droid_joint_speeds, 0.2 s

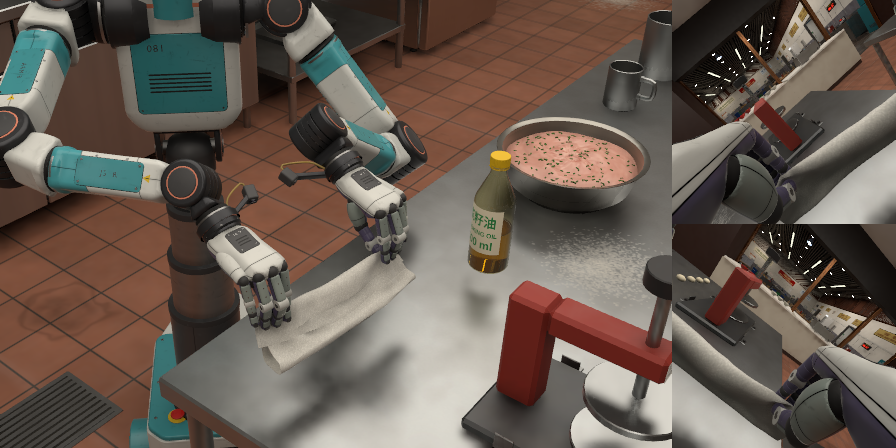R joints 76 14 -82 84 36 -46 47, 629 148 131, 27 20 -94, 75 57 34, 0, tips 17 44 119, 21 60 122, 4 58 122, -12 54 119, -28 56 107. L joints 20 38 -17 129 -6 -101 56, 500 320 132, 27 20 -94, -75 -56 -34, 0, tips 16 -44 119, 21 -59 122, 4 -56 122, -12 -52 120, -27 -55 107. Torso joints 424. Camera 1591 121 914, -83 10 -55, 11 99 1

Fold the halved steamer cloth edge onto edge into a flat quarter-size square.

[0.00, -0.06, -0.01, -0.09, 0.02, 0.01, -0.02, 1.00, 0.000, 0.000, 0.000, 0.000, 0.000, 0.000, 0.000, 0.000, 0.000, 0.000, 0.000, 0.000, 0.000, 0.000, 0.000, -0.02, 0.01, 0.03, -0.05, 0.04, 0.06, 0.00, 1.00, 0.000, 0.000, 0.000, 0.000, 0.000, 0.000, 0.000, 0.000, 0.000, 0.000, 0.000, 0.000, 0.000, 0.000, 0.000, 0.000]
